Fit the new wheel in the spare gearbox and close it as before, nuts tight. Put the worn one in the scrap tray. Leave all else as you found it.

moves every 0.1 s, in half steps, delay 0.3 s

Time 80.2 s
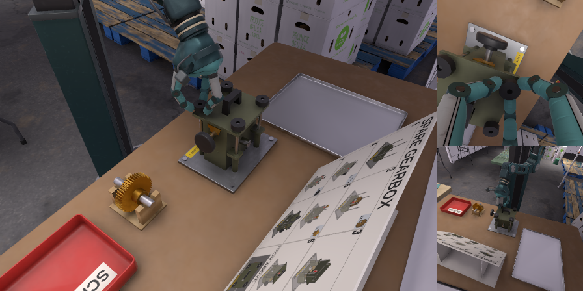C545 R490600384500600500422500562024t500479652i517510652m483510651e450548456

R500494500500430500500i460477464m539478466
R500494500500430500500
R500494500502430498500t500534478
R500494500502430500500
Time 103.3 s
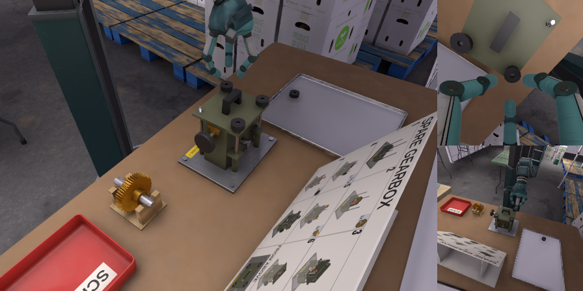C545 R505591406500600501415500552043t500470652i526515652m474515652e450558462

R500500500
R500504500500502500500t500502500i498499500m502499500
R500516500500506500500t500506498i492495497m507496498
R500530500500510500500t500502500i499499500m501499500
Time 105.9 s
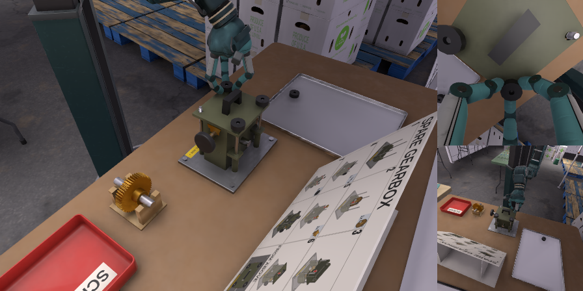C545 R505602406500600500404500526023t500481651i519511652m483510651e449558462

R502496498500450500500t500527485i465480474m532482476
R502496498500452500500t500530482i462478470m535480472
R502496498502452500500t500531481i461477468m536480470
R502496498502450500500t500530481m536480470
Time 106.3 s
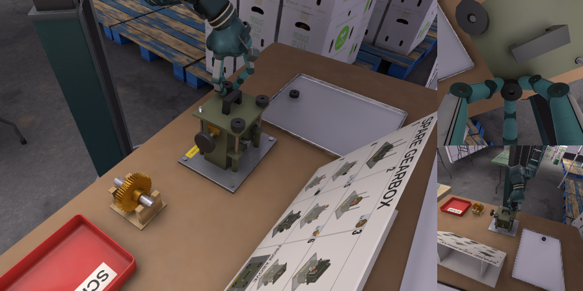C545 R505602406500600500401500489023t500481651i519511652m483510651e452557458

R502496498500460498500t500529482m535480471
R502496498500480498500i462478469m535481471
hold
hold
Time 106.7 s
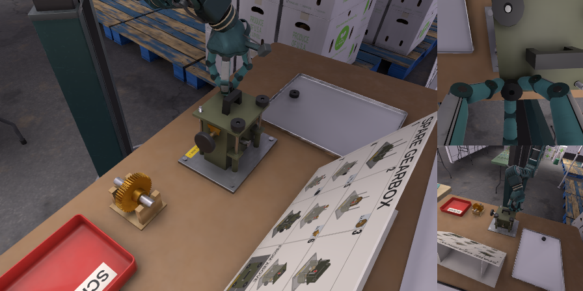C545 R505602406500600500410500456023t500482651i519511652m483510651e455556453

Rt500524487i468481478m529484479
Rt500509496i486492494m512493494
Rt500499500i500500501m500500501
Rt500499500i501500500m499500500
R504498498t500499499i501501499m499500499
Rt500499499i501501499m499500499
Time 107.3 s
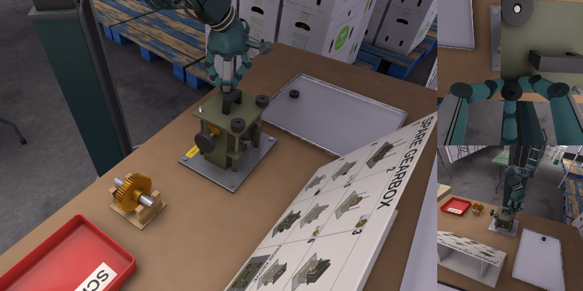C545 R505602406500600500411501453024t500481652i519511652m483510652e455556453

Rt500495500i504502500m498501499
Rt500494500m497502499
Rt500495501m497502500
hold
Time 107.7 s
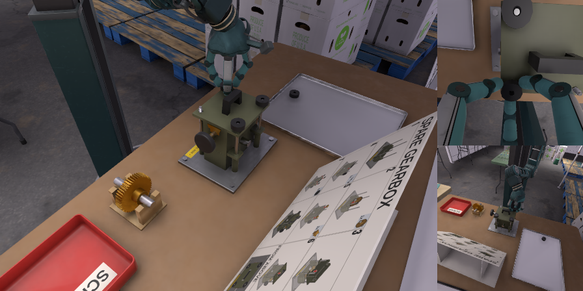C545 R506601406501600500411501454030t500479651i521512652m479512652e455556452

R500498500
R498484502
R498468502
R498460502500500502500
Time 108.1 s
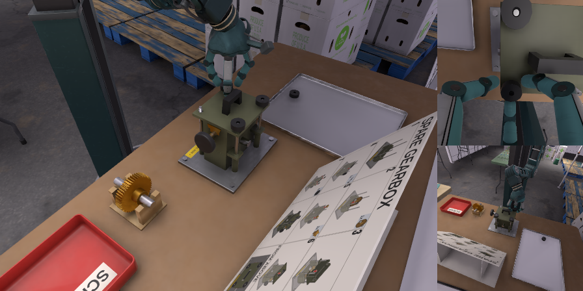C545 R506601406501600500411501454038t500473652i524514653m476514652e455556452

R500460502
R502474502
hold
R500500500
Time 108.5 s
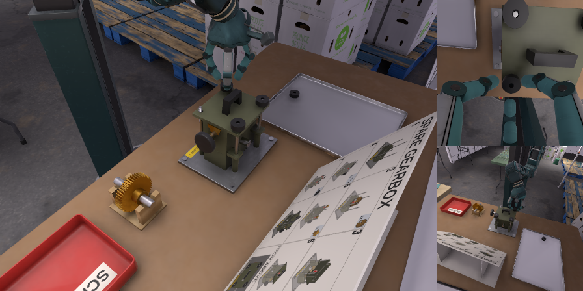C545 R505594406500600500411500454039t500473652i524514653m476514652e456556451

hold
hold
hold
R499500514t500494500i504503500m495503500
R500500530t500489500i509505500m490505500
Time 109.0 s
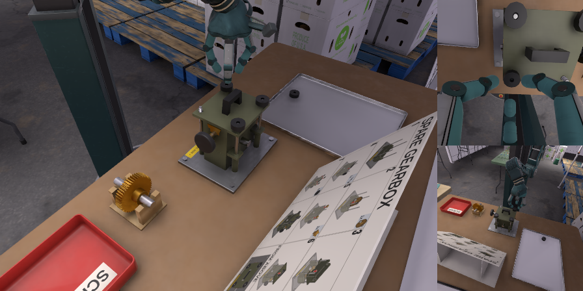C545 R506592406500600500411500454039t500473652i524514653m476514652e456556451

R501500536t500484500i513508500m486508500
R501500538t500483500i516509500m485509500
R503500538t500482500i516510500m484509500
R503500536t500482500i517510500m484509500
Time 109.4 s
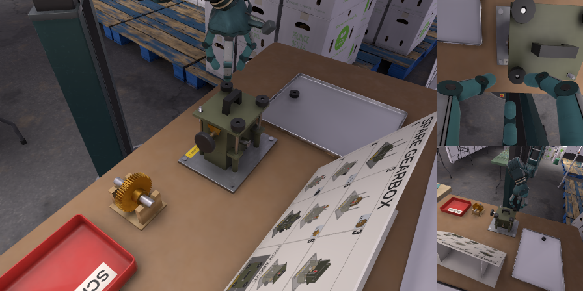C545 R506592411500600500411500454058t500462652i532518653m468519652e455556454

R503500536t500482500i516510500m484510500
R501500536t500482500i516509500m484510500
R501500536t500482500i516509499m484509500
R501502538t500483500i516509499m484509500
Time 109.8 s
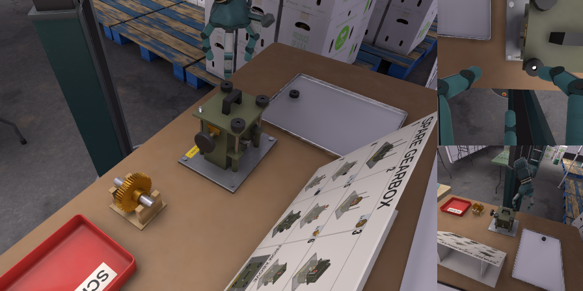C545 R506592419500600500411500454102t500440653i551530653m449529653e452557460

R501500538t500490500i512507499m488507499
R501500538t500493500m493504500
R501500536t500497500m498501500
R502502532
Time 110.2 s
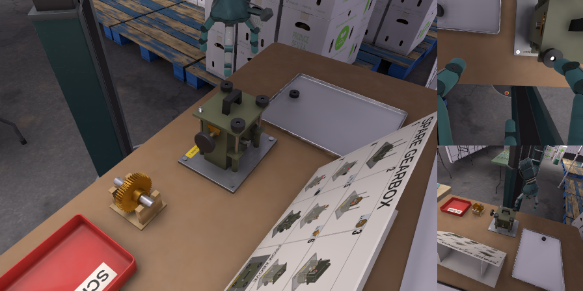C545 R506592428500600500411500454147t500418653i571541652m429541653e448558464

R502512520
R501524508
R500528500
R500528500
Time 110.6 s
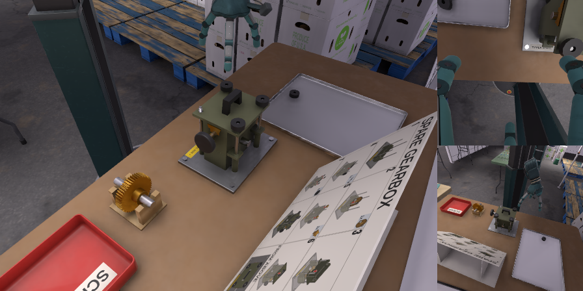C545 R507593434500600500411500454148t500415653i573542652m427542653e445558468

R500528500
R502526500
R500516500
hold
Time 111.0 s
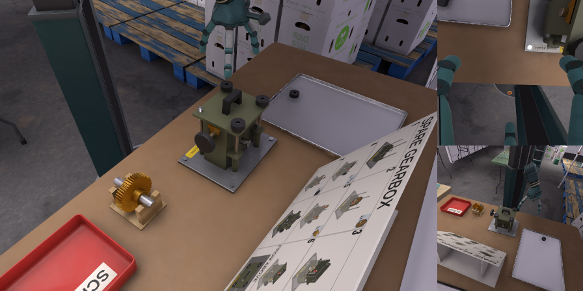C545 R507600434500600500411500454148t500415653i573542652m427542653e444558469

hold
hold
R495500492
R491500487
R485498487
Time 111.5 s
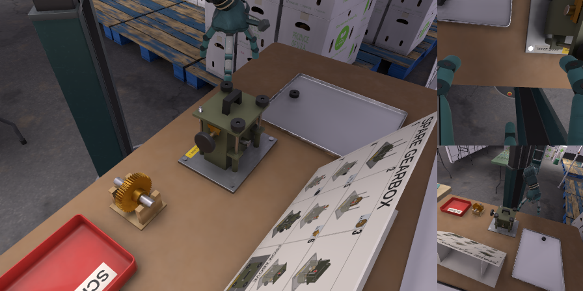C545 R507602434500600500411500454148t500415653i573542652m427542653e443558469

R481498487
R481500487
R485500483
R488500479i503502499
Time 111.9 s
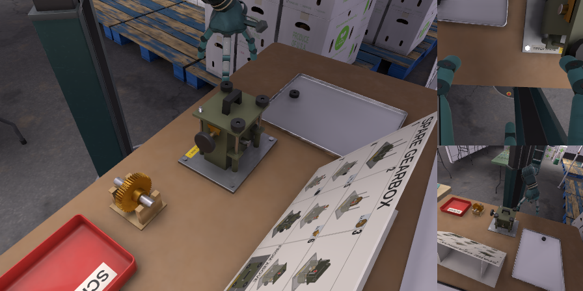C545 R504601432500600500411500454148t500415653i572542653m427542653e443558470

R492500477i504502499
R498500476
R506498475i506503498
R510498477
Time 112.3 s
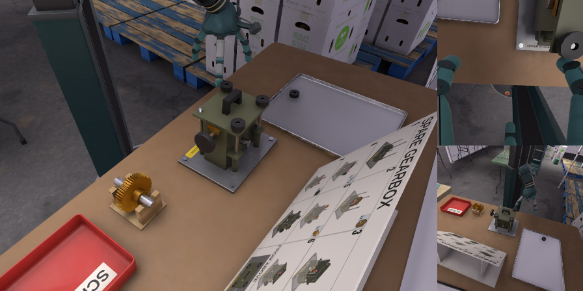C545 R501601429500600501411500454148t500415653i570540654m427542653e444558469

R515498481
R519498484
R523500488
R524500494
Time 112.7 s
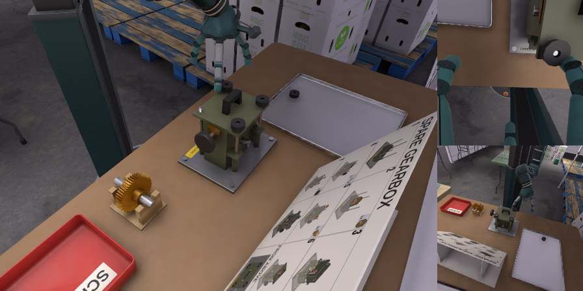C545 R501601424500600500411500455148t500415653i574543653m427542653e447558466

R522500498i498499500
R520500502
R521500506i498499501
R519498511
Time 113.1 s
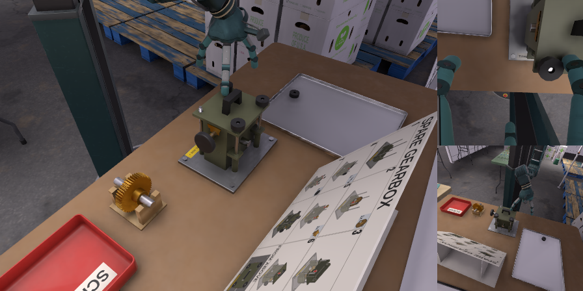C545 R506601421500600500411500454148t500415653i576544652m427542653e450558462

R515498515
R512498519
R508498521
R502500522
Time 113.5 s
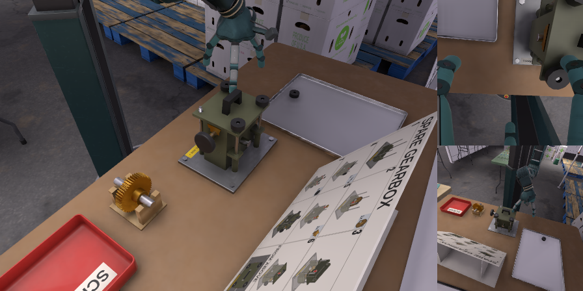C545 R511601423499600500411500454148t500415653i574543652m427542653e451558462

R498500522
R494500523
R489500519
R483500515
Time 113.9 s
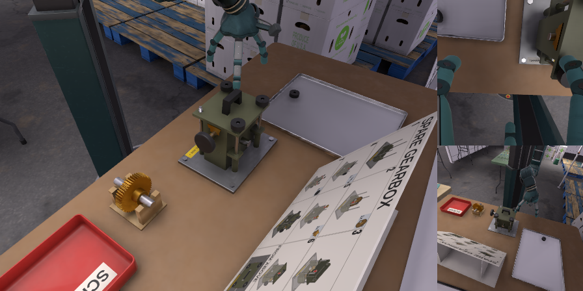C545 R512601428500600500411500454148t500415653i573542653m427542653e449558464

R481500512
R477502508
R474502504
R482500501
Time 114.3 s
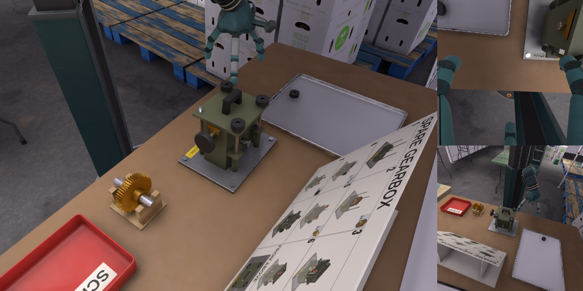C545 R510601432500600500412500453148t500415653i573542653m427542653e446558467

hold
hold
hold
hold
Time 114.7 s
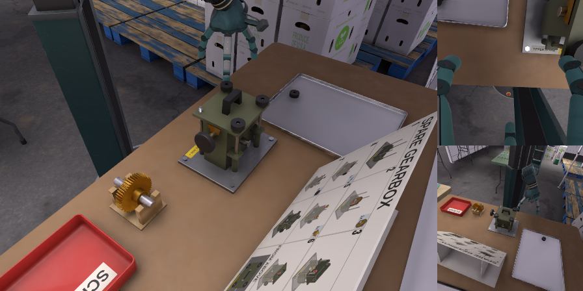C545 R505601432500600500411500454148t500415653i573542653m427542653e444558469

hold
R500500498i501500499
hold
hold
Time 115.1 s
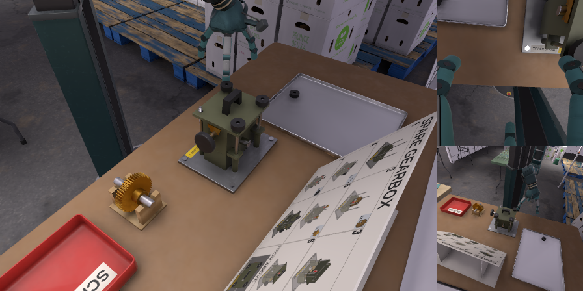C545 R506601432500600500411500454148t500415653i573542653m427542653e444558469

hold
R492500495i502501499
R481500491
R479502488
R483500483i504502499
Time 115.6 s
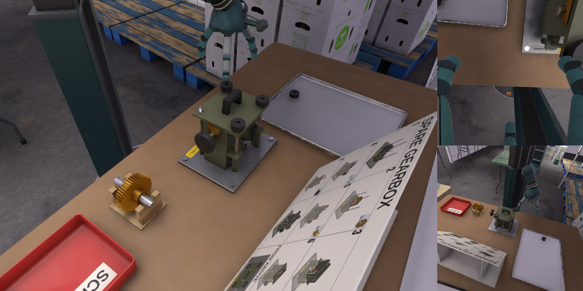C545 R505601432500600500411500454148t500415653i572541653m427542653e444558469

R488500479i505503498
R492500477
R498500476
R504498476
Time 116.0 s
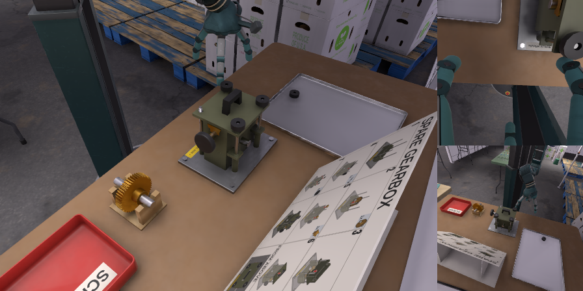C545 R501601429500600500411500454148t500415653i572541653m427542653e444558470

R510498477
R515500481
R517500485i499499501
R519498488i498499501
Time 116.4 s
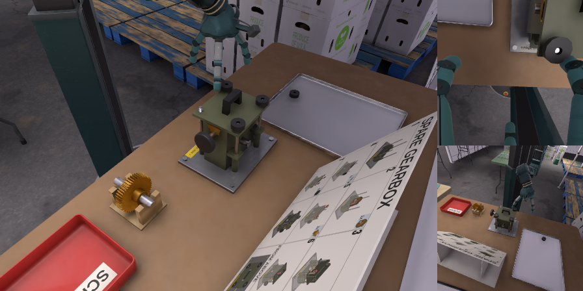C545 R501601424500600500411500454148t500416653i575543652m427542653e446558466

R520500494
R522500498
R524498502
R523498506
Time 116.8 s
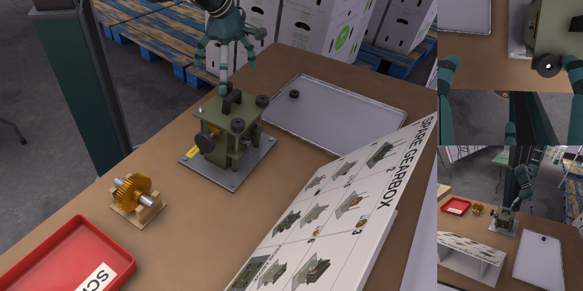C545 R505601421500600500411500454148t500415653i574543652m427542653e449558463

R519500511
R515502515
R512502519
R508500521
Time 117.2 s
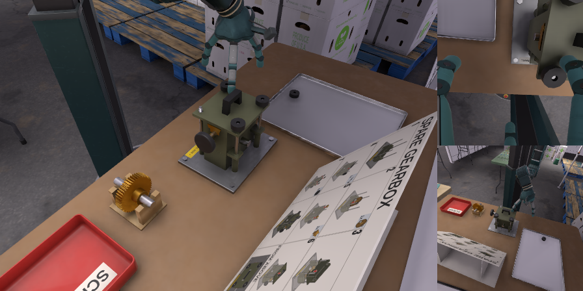C545 R510601422500600500411500454148t500415653i574543652m427542653e451558461

R502498524
R498498524
R494500523
R490500521
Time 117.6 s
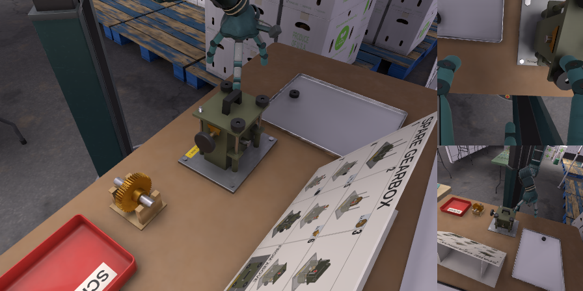C545 R512601426500600500411500454148t500415653i574543652m427542653e450558463

R483500517
R481500514
R477500508
R474500504
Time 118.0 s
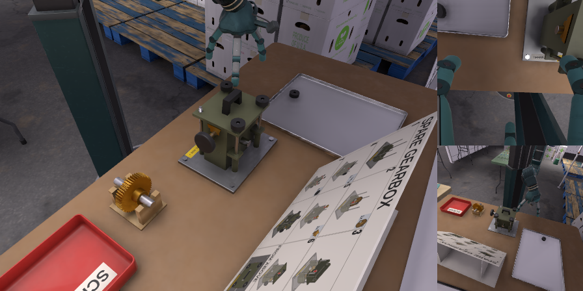C545 R510601431500600500411500454148t500415653i574542652m427542653e447558466

R480500506
R485498509
R492484507
R498468502
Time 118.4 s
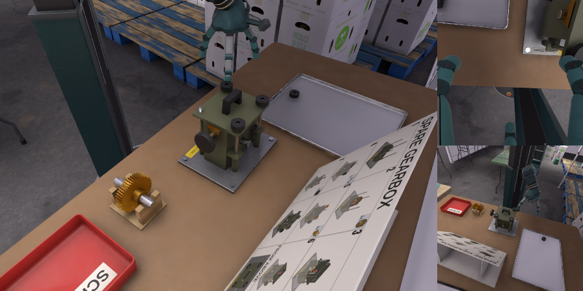C545 R506601433500600500411500454148t500415653i573542652m427542653e443558469

R502462498
R500464498
R500478498
hold
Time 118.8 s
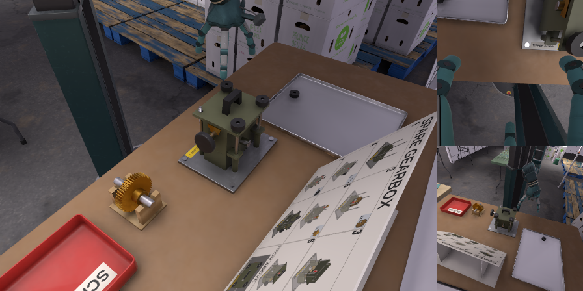C545 R504596434500600500411500454148t500415653i573542652m427542653e443558469

hold
hold
hold
R499500488500514500500t500503500i497498500m502499500
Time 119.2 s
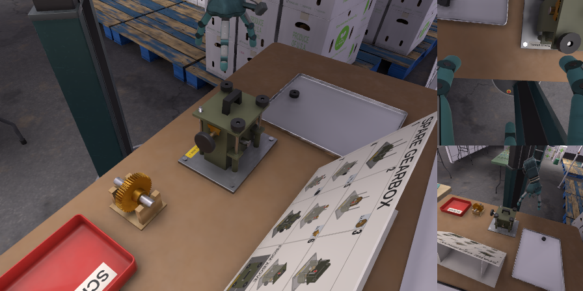C545 R504592433500600500411500454148t500415653i573542652m427542653e444558468

R500498476500526500500t500509500i493496500m507496500
R502498472500530500500t500512500i490494500m510494500
R502500472500532500500t500510500i490494500m510495500
R502500474500532500500t500508500i490494500m509495500
R500500474498532500500t500505500i490494500m509495500
